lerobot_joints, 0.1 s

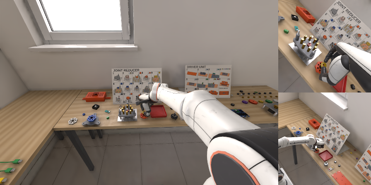R joints -4 -5 121 8 33 -33, 576 89 46, 1 0 -100, 96 29 1, 9, tips 24 45 155, 25 86 157, 9 63 92, -14 60 82, -31 58 74. Torso joints 280. Base. Camera 29 152 586, 83 -4 -56, -5 -100 0
{"j1.pos": -4.1, "j2.pos": -5.4, "j3.pos": 120.7, "j4.pos": 7.8, "j5.pos": 33.4, "j6.pos": -33.0, "grip.pos": 6, "thumb_x.pos": 24.1, "thumb_y.pos": 44.6, "thumb_z.pos": 155.3, "index_x.pos": 25.3, "index_y.pos": 85.9, "index_z.pos": 156.9, "middle_x.pos": 9.0, "middle_y.pos": 63.2, "middle_z.pos": 92.0, "ring_x.pos": -14.1, "ring_y.pos": 60.0, "ring_z.pos": 81.8, "little_x.pos": -31.1, "little_y.pos": 58.5, "little_z.pos": 74.4, "t1.pos": 280.0, "forward.pos": 0.0, "left.pos": 0.0, "turn_left.pos": 0.0}

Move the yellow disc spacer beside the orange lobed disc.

{"j1.pos": -4.1, "j2.pos": -4.7, "j3.pos": 122.1, "j4.pos": 9.7, "j5.pos": 31.0, "j6.pos": -33.8, "grip.pos": 0, "thumb_x.pos": 24.3, "thumb_y.pos": 48.8, "thumb_z.pos": 153.9, "index_x.pos": 26.0, "index_y.pos": 82.1, "index_z.pos": 155.2, "middle_x.pos": 9.0, "middle_y.pos": 63.2, "middle_z.pos": 92.1, "ring_x.pos": -14.2, "ring_y.pos": 60.0, "ring_z.pos": 81.7, "little_x.pos": -30.5, "little_y.pos": 58.5, "little_z.pos": 74.6, "t1.pos": 280.0, "forward.pos": 0.2, "left.pos": 0.0, "turn_left.pos": 0.0}
